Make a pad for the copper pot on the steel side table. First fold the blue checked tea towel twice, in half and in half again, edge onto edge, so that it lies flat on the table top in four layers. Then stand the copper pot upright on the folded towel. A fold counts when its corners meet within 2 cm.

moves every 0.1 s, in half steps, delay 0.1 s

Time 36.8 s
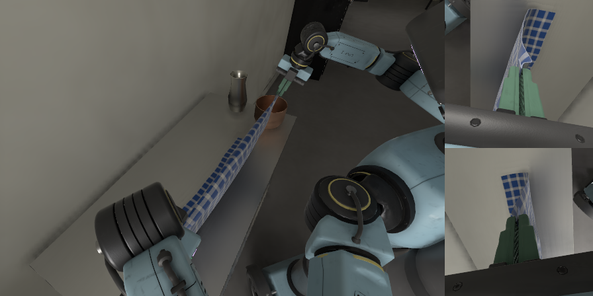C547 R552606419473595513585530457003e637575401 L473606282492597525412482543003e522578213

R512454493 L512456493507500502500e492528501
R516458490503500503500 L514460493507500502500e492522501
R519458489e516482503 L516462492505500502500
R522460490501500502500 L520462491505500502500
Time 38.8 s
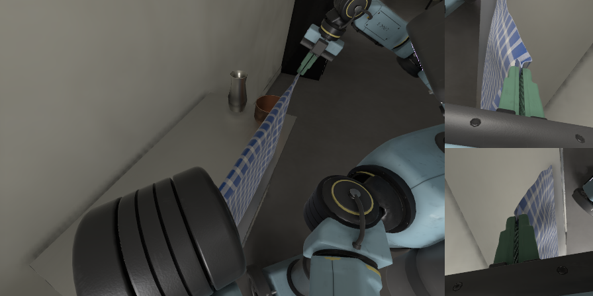C547 R563584413470594515584534457003e647566402 L485584277490593534412475541003e523583213

R500500500
hold
hold
hold
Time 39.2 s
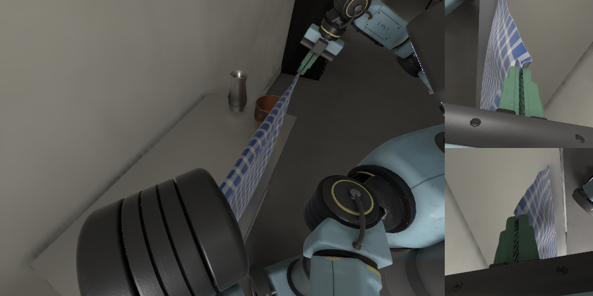C547 R563584413470594515584534457003e647566402 L485584277489593534412475541003e523583213

hold
hold
hold
hold
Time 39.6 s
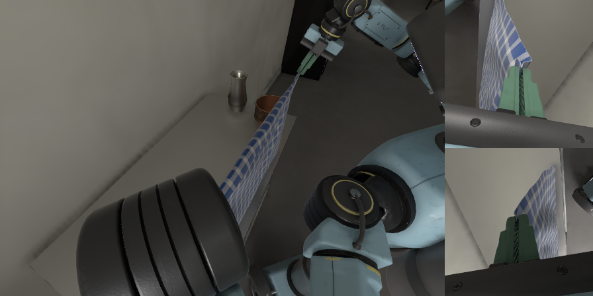C547 R563584413470594515584534457003e647566402 L485584277489593534412475541003e523583213

hold
hold
hold
hold
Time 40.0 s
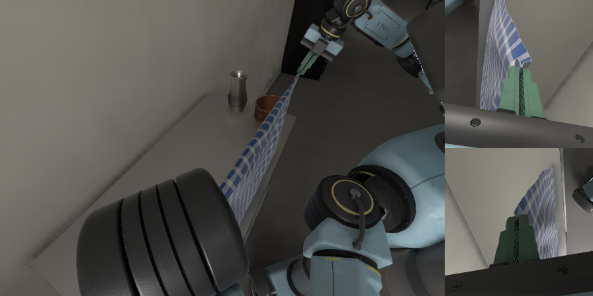C547 R563584413470594515584534457003e647566402 L485584277489593534412475541003e523583213

hold
hold
hold
hold
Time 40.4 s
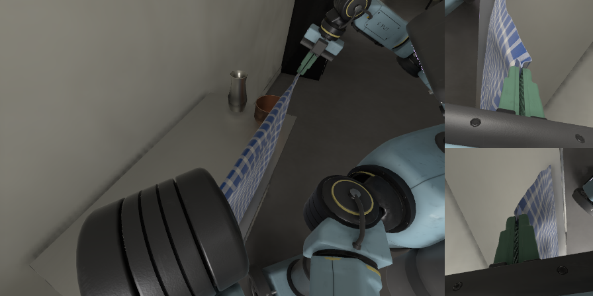C547 R563584413470594515584534457003e647566402 L485584277489593534412475541003e523583213

hold
hold
hold
hold
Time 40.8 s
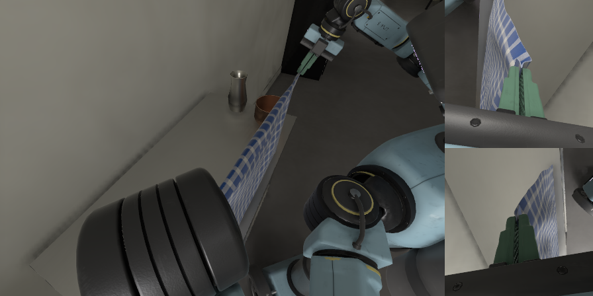C547 R563584413470594515584534457003e647566402 L485584277489593534412475541003e523583213

hold
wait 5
R496500501501500502500 L498498501
R492498503 L492498503
R488496507501502504500 L486498503
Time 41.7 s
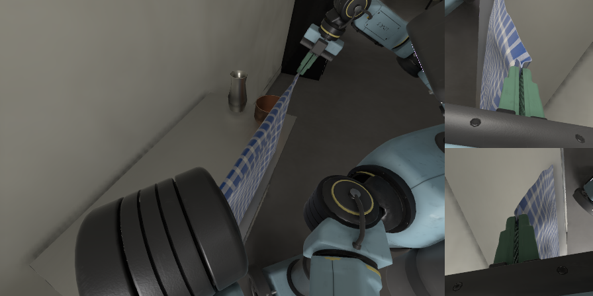C547 R562584414469594516584535458003e646566402 L484584277489593534412475541003e522583213

R482496509505502507500 L481498505
R479498512505500509500 L476498511501500502500
R475500513505500509500 L473502514
R471506515503500509500 L469508516499500503500
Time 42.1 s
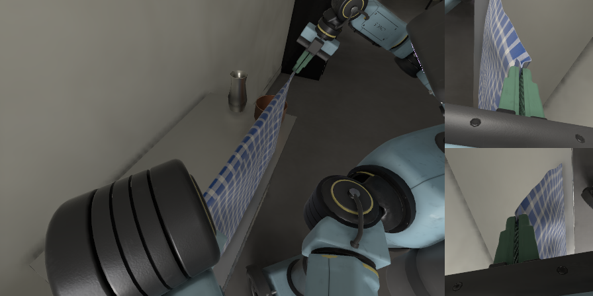C547 R558583416464591519581540458003e644566402 L480584279489593535413474541003e519582214

R469514516505500507500 L468514516500500504500
R470522517505500509500 L469520516500500504500
R470524517505500509500 L469522516500498504500
R472526517503500509500 L471522513
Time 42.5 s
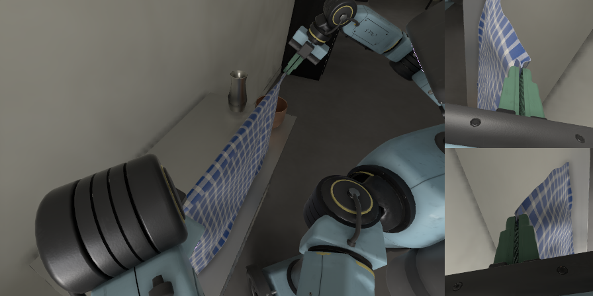C547 R551587419459589521579546460003e642569402 L473588282486593534413472541003e515583216

R471528515503500509500 L471524513500500504500
R473528514505500509500 L470526511498500505500
R473528514506500511500 L473526512
R475528513506500511500 L475526513499498503500
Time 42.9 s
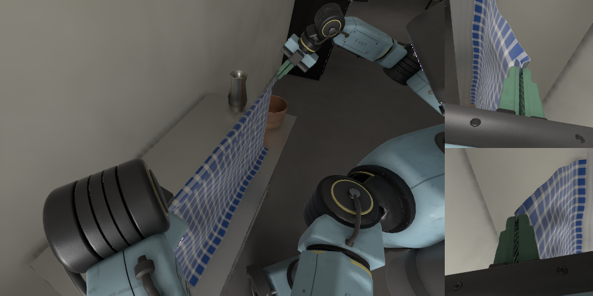C547 R545594423453585524575553461003e640574402 L466594285484593533414471541003e512584217

R476526515505500509500 L475526513500498504500
R473526514505500509500 L474524512
R471526513503502509500 L474524512500500504500
R473528512503502509500 L472526510
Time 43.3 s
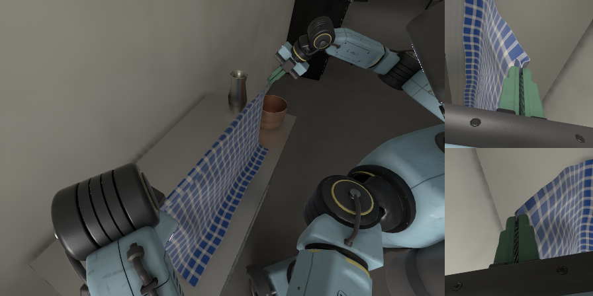C547 R539600425448581527572559463003e639579402 L461599288481593532414469541003e510585218

R475528513505500509500 L474526510497498503500
R477528513505500507500 L475526513497498503500
R477528513505500507500 L478528515497500503500
R477530513505500509500 L477530513
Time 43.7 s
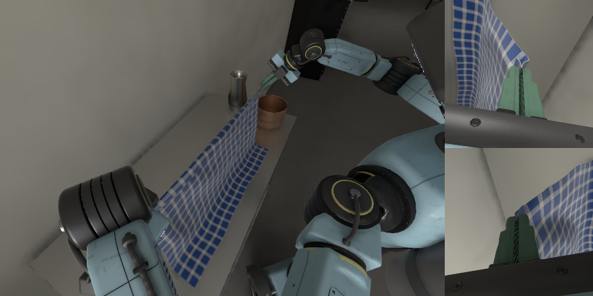C547 R534606428443577530568564465003e637583402 L455605291479593530415468541003e507585220

R476530511503500509500 L478530510499498503500
R478528510503500509500 L478528510497498503500
R478530510505500507500 L477528513497500503500
R475530513505500507500 L477528513498500505500e486508509
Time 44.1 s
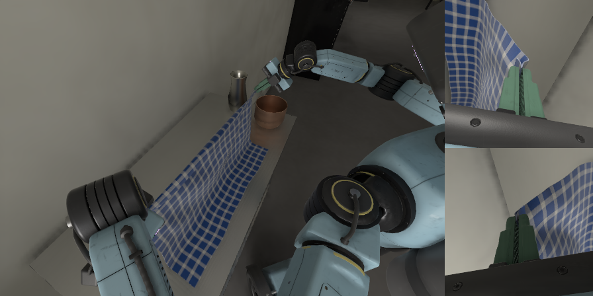C547 R529612431439572532564569467003e635588401 L450612293478593529415467541003e505585221

R473530514505500509500 L477530513
R473530512503500509500 L478532515499500503500
R475528513503500509500 L478532515500498504500
R476530515505500507500 L475532513500498504500
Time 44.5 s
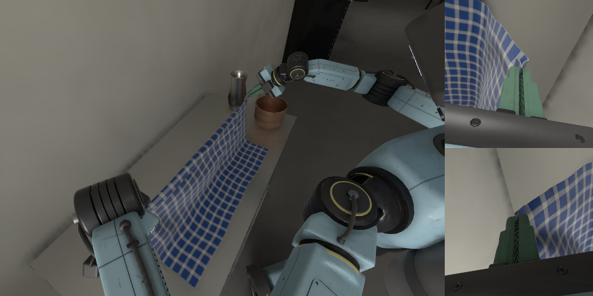C547 R523619434434568533560574469003e632593400 L445619297475593528416465541003e502587223

R476530515505500507500 L474530512500500504500
R477530513505500507500 L474530512500500504500
R477530513505500509500 L474530512500498504500
R477532513503500509500 L476530511500498504500
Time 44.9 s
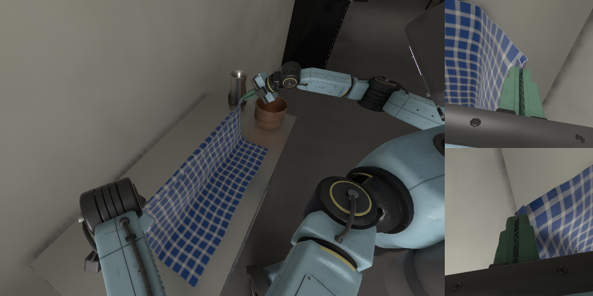C547 R518626436431563535556578471003e628598398 L440625299472592527416463540003e499587225

R477532513503500508500 L476532509500500504500
R477530513505500507500 L476532509500500504500
R479528512505502507500 L476532511500500504500
R481528511503500508500 L478528510500500506500e489510510
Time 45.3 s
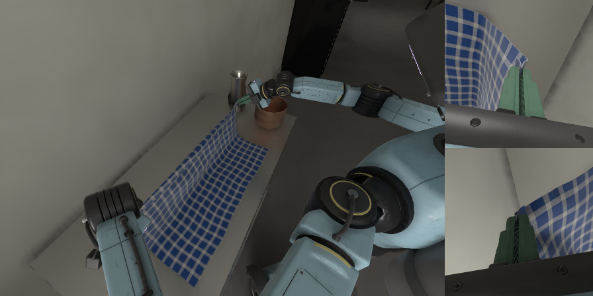C547 R513632439428559537552581473003e623602395 L434632302469591527418460541003e497587228

R483526511503500508500e481514484 L480526509
R484520508504500505500 L482520509501498504500e490508508
R488512507504500505500e483500483 L486516507
R492518503 L491512505501500502500e495510504
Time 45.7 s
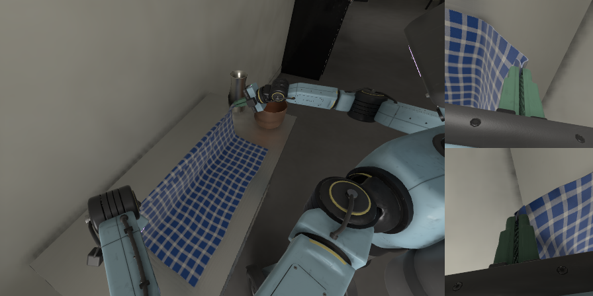C547 R510638441426555538549583475003e620605392 L431638303467590527418458540003e495588229

R492502503 L495504504
L498504501
L498498501
hold
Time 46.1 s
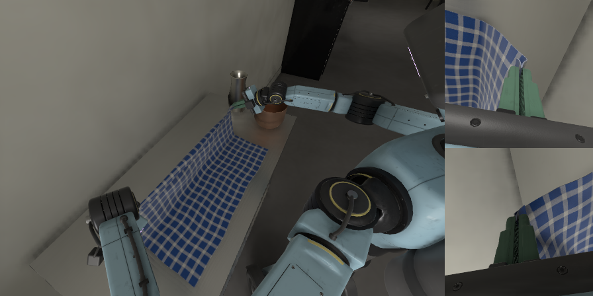C547 R509638441425554538548584475003e619606391 L430638304466590527419458540003e494589230

hold
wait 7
R502504499 L504502499
R504506499499500498500 L505506496497500499500
R507512495499500496500 L509510495497500497500
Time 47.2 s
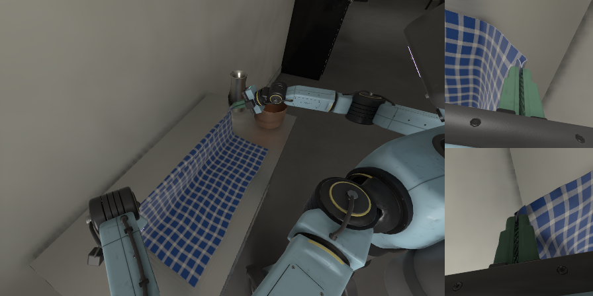C547 R509638441425555538549584475003e619606391 L430638304466590527419458540003e494589230

R510516492498500494500 L512514493497500497500
R514522491495500491500 L517520489496500495500
R517524489494500489500 L519524489495498493500
R519526487493500488500 L521526488495498491500
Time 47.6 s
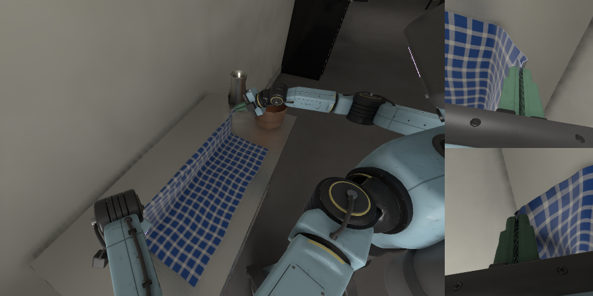C547 R511642439428559537553580473003e620607392 L433642302469592524417462541003e495588229

R519528487493500488500 L522528485495500491500
R520528484493500488500 L524528485493500492500
R520530486493500488500 L527526486493500492500
R519530489493500488500 L527528486493500492500
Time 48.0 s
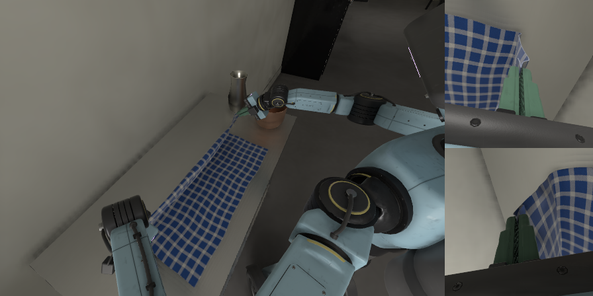C547 R515648436434567534560574469003e622608393 L438648299475595520415469542003e496587228

R519530489493500486500 L525530487495500491500e505504496
R519530487493500486500 L522532485495500491500
R519530487493500486500 L522532484493500492500
R519528487493500488500 L522530484493500492500
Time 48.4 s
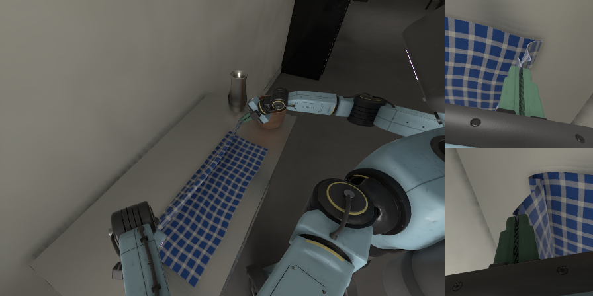C547 R520655434441575530567566465003e622609393 L444655296481597515413476543003e497588228

R518530485493500488500 L522532484493500492500
R520530486493500486500 L524532483491500493500
R520530486493500486500 L526532484491500493500
R521530488493500486500 L524530485493500492500e500504500
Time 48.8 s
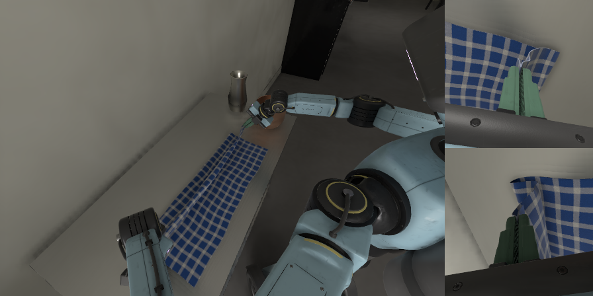C547 R524661431449582526573557462003e622610392 L449662292486599509412484545003e497586228

R521530488493500486500 L525530487493500494500
R522530490494500485500 L525530487493500494500
R521530488493500488500e495500491 L524530485493500494500
R521532488493500488500 L521530488495500493500e498502501
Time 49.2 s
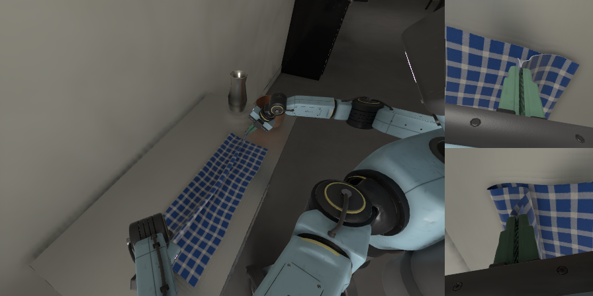C547 R528668428458588522579547460003e622612391 L454668289491600504411490545003e496586228

R521530488493500488500 L519530489495500493500
R523534487493500488500 L521530488495500493500
R521530488495500487500 L522526490498500494500
R522532490493500488500 L520526491499500496500
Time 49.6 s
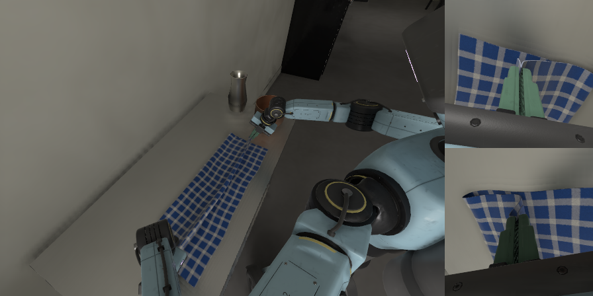C547 R533675426466593517582538458003e621614391 L459675287496600501411496545003e496587228

R518526491494500489500 L517524489499500496500
R514520493495500493500 L516520490499500496500
R510518492497500492500 L512516493499500496500
R509512495 L509512495
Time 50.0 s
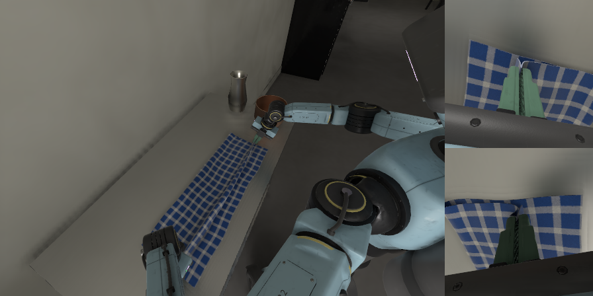C547 R537680424473595514585531456003e620615389 L462680285499600500411499545003e495587229

R505506496499500496500 L503508497
R502504499
R500502500
L500500500
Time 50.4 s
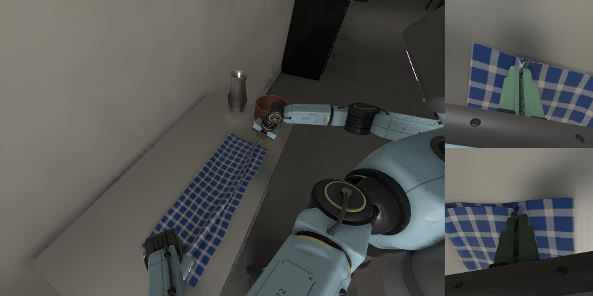C547 R538682423475596513585528456003e620616389 L463681284499600500411499545003e495587229

hold
hold
L504502499
L508504497499500498500
R501502497499500498500 L509506495
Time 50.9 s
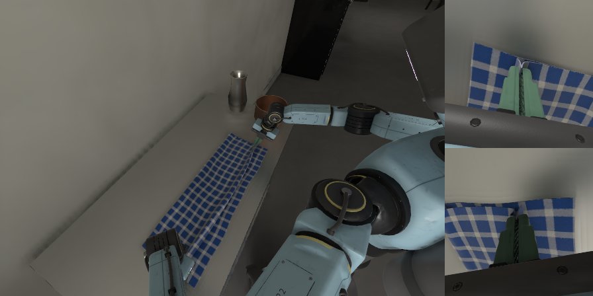C547 R538682423475596513585528456003e620616389 L464682284500600500411500545003e495587229

R501504497 L509506495
R501504497497500499500 L509506495
R502504499497500499500 L507506495
hold
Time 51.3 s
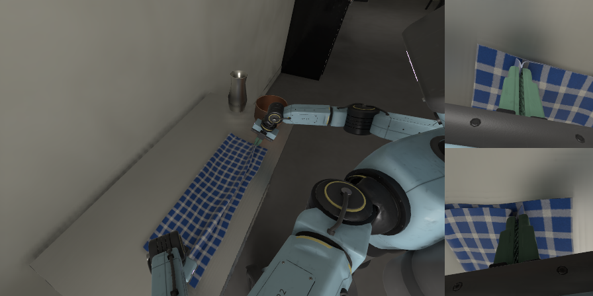C547 R538682423476596512586527456003e619616389 L466683283500600500411500545003e496587228

hold
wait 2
R501500497500500500540 L502500499500500500540
R501500497500500500540 L504500499500500500540
R504498499499500498540 L506500498500500500540
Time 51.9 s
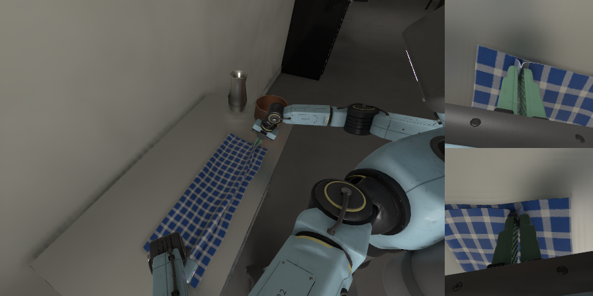C547 R538683422476596512586527456020e619616389 L466683283500600500411500545019e496587228

R506498500499500498540 L506498498500500500540
R506496500 L504498499
R506498500502500499500 L504498499
R506498498 L504496499
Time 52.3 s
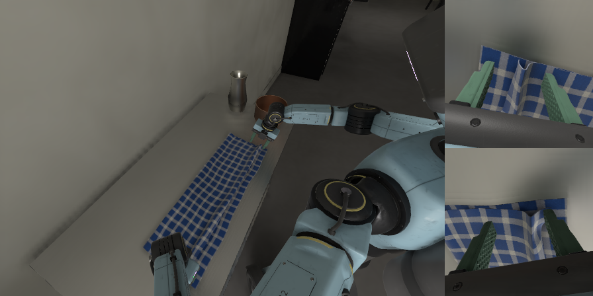C547 R539682422477597512586526456060e621616390 L467683282500600500411500545059e497586227

R505498496 L504494499
R505492496 L504492499
R506488498499500498500 L503490497
R506480498 L505484496
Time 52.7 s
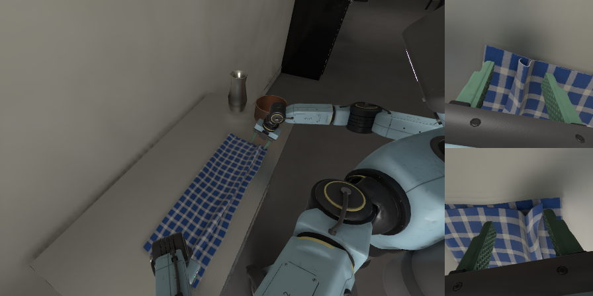C547 R540681421478597512586525456060e623615391 L468681282500600500411500545059e498586227

R507474495499500498500 L505478496
R505474496 L504476499
R503480497497500499500 L502478499e512498491
L500486500
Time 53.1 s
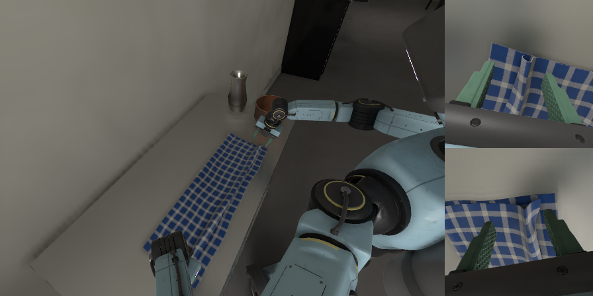C547 R541675421479597511586524456060e624613393 L469676281500600500411500545059e500584225

R500496500
hold
hold
R495502498503500501484e493492494 L498502507500500500485e488490509
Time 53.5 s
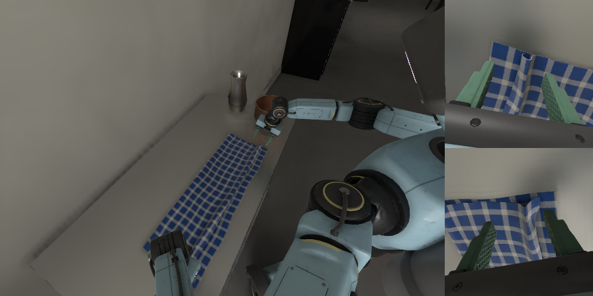C547 R541675421479597511586524456060e624613393 L469675281500600500411500545059e501584225

R487502494503500503468 L497502514499500498468
R476502492502500506500 L494502524499502496500
R471506490502500506471 L491502529498500494470
R465500487505500507500 L491502533498500494500
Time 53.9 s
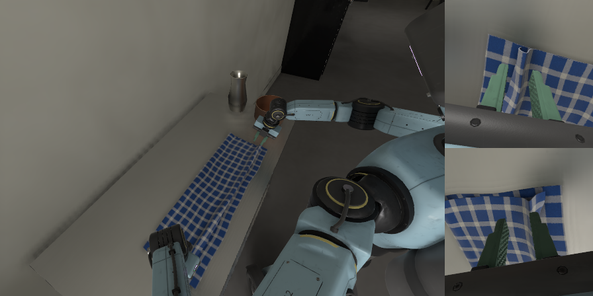C547 R537675419475596513585528456014e621612391 L467676286503600499411503546014e496584229

R467502485505500509493 L491504533496500495493
R467504485503500509500 L492504531
R467504486503500508500 L493506528499500496500e477514524
R471504485505500507500 L494508525498500494500
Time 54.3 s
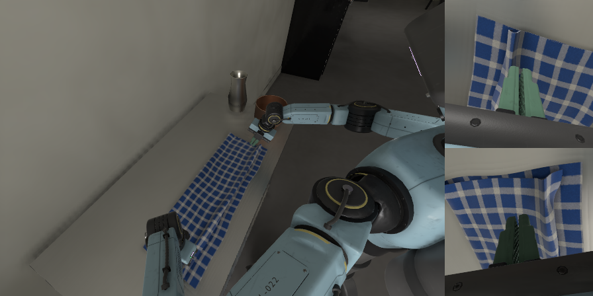C547 R530676416470594516584534457003e618613388 L466677293506600497411507546003e489586235

R476506486505500507500 L494508525498500494500
R478508487502498506500 L496508523499500496500
R481508488502500506500 L498510522499500496500
R484516487502500506500 L497516520499500496500
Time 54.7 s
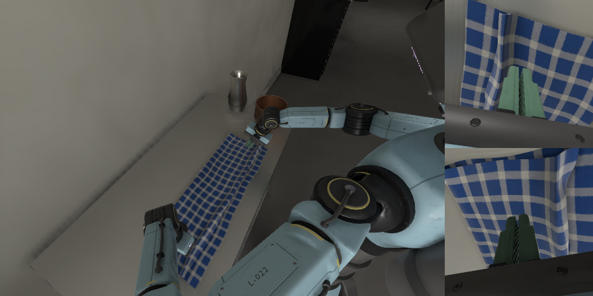C547 R525678413466592518582539458003e615614385 L465679298510599495412511545003e485587240

R484524487504500505500 L496520518499500496500
R486528492 L499524515
R489530493501500502500e491520486 L502526512499500498500
R493526494501500502500 L503524508
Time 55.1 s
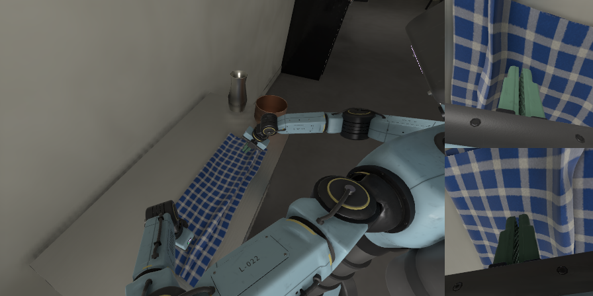C547 R522683411463591519581541459003e613617382 L465684301512599494412513545003e481589246

R496518495501500502500 L502516506499500498500
R498506501 L501508504
hold
R500502500
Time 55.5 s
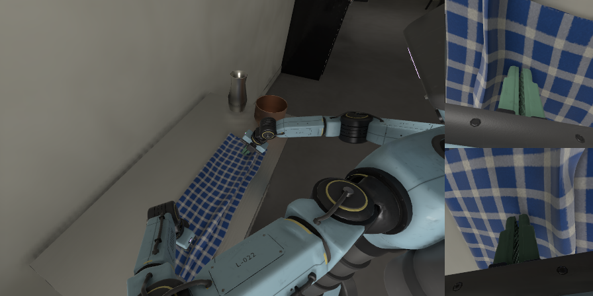C547 R521686410463591520581542459003e612619381 L465686302513599494412514545003e480590247

hold
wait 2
R500502500 L500502500
hold
R500504500
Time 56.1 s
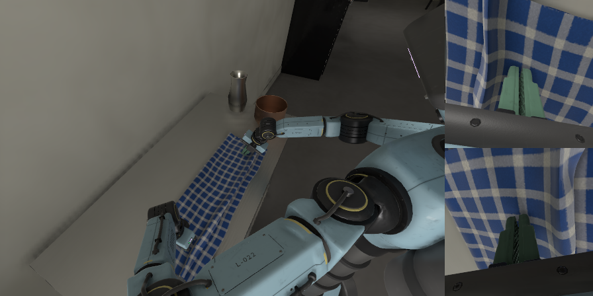C547 R521686410463591520581542459003e612619381 L465687302513599494412514545003e480590247

L500502500
R500502500
R500502500 L500502500
R500504500 L500502500
